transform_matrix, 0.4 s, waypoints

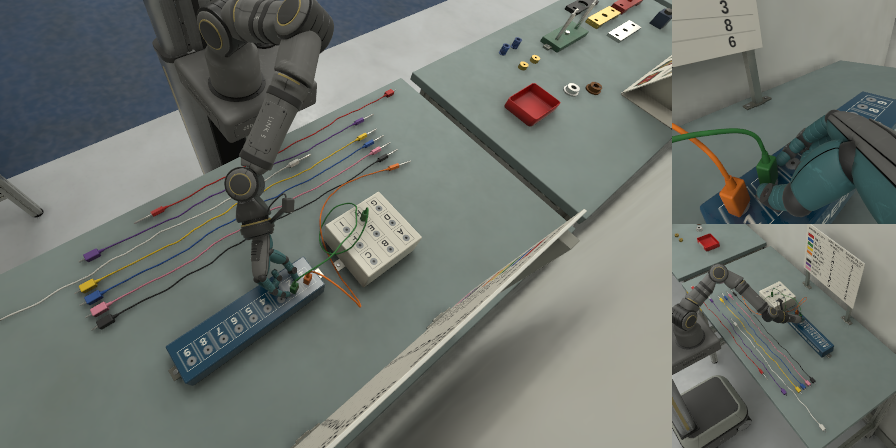R 606 -207 67, 67 35 -66, 45 -89 -2, 13, tips 14 21 104, 13 57 105, 5 37 59. Base. Camera 804 -329 747, -33 36 -87, 62 78 10
matrix: 0.593 0.453 0.666 0.606 0.286 -0.892 0.351 -0.207 0.753 -0.017 -0.658 0.067; gripper: 0.013; thumb: 0.014 0.021 0.104; index: 0.013 0.057 0.105; middle: 0.005 0.037 0.059
base: 0.000 0.000 0.000

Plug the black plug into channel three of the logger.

matrix: 0.592 0.453 0.667 0.580 0.286 -0.891 0.352 -0.221 0.753 -0.018 -0.657 0.095; gripper: 0.014; thumb: 0.013 0.021 0.104; middle: 0.005 0.037 0.061
